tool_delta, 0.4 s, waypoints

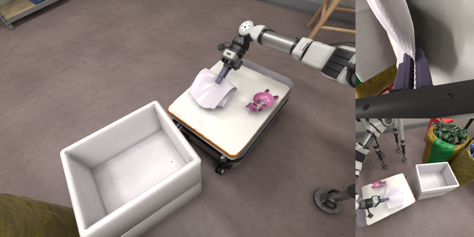R 115 591 587, -54 63 -56, 43 78 45, 5. Camera 897, -9 82 56, 99 11 0

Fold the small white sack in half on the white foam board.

R500532508467500500495
